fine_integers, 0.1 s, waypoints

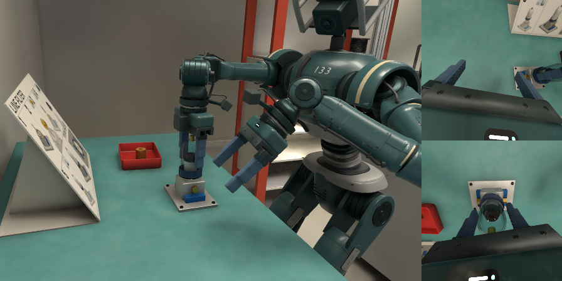R 496 66 107, 0 0 -100, -20 98 0, 62. L 496 258 150, 67 -15 -73, -22 -98 0, 110. Base. Camera 778 801 405, -39 -87 -30, -92 39 6
49590,6640,10669,-3078,31246,-44,6245,49607,25815,14962,28288,-3175,11197,10979,0,0,0

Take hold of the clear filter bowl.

49585,6665,10617,-10155,29703,-36,6244,49648,25825,15008,28289,-3174,11196,10979,-6,-9,0
